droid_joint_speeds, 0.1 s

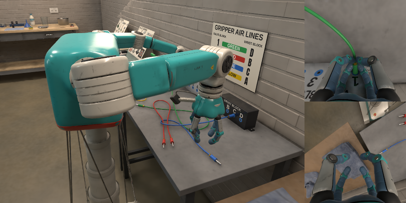R joints 77 106 -70 121 108 -87 9, 333 -442 249, -1 0 -100, 91 42 -1, 37, tips 0 -25 124, 25 0 123, 0 25 123, -25 0 123. L joints 65 61 -76 60 91 -69 -23, 557 470 44, 8 1 -100, -81 58 -6, 11, tips 0 9 121, 9 0 120, 0 -15 123, -14 0 123. Torso joints 524. Base. Camera 90 -937 614, 17 88 -44, 98 -18 0

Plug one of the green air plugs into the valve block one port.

[0.00, -0.03, 0.00, -0.02, -0.01, -0.01, 0.00, 0.71, 0.000, 0.000, 0.000, 0.000, 0.000, 0.000, 0.000, 0.000, 0.000, 0.000, 0.000, 0.000, 0.02, -0.10, 0.01, -0.19, 0.02, -0.03, -0.10, 1.00, 0.000, 0.000, 0.000, 0.000, 0.000, 0.000, 0.000, 0.000, 0.000, 0.000, 0.000, 0.000, 0.000, 0.000, 0.000, 0.00]
